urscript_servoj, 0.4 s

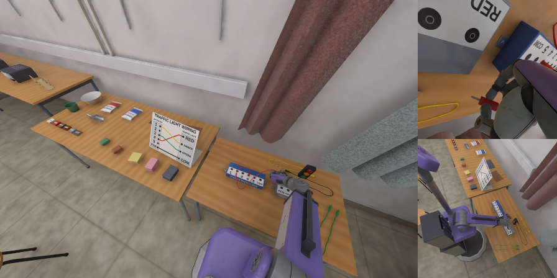R joints 16 63 10 58 -49 152, 623 -37 80, 94 10 -32, -30 69 -66, 0, tips 18 36 104, 19 58 104, 7 33 73, -8 29 66, -17 31 59. Torso joints 709. Base. Head 23 49. Camera 28 201 927, 61 26 -75, 39 -92 0
servoj([0.2863, 1.1034, 0.010, 1.0113, -0.8488, 2.6562])
rq_move(255)
set_thumb([0.018, 0.036, 0.104])
set_index([0.019, 0.058, 0.104])
set_middle([0.007, 0.033, 0.073])
set_ring([-0.008, 0.029, 0.066])
set_little([-0.017, 0.031, 0.059])
set_torso([0.709])
set_base([0.000, 0.000, 0.0000])
set_head([0.4006, 0.8486])

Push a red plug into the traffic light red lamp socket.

servoj([0.3785, 1.0998, 0.013, 1.1741, -1.1512, 2.6547])
rq_move(253)
set_thumb([0.018, 0.039, 0.102])
set_index([0.019, 0.053, 0.101])
set_ring([-0.008, 0.029, 0.064])
set_little([-0.016, 0.031, 0.060])
set_head([0.3991, 0.8486])
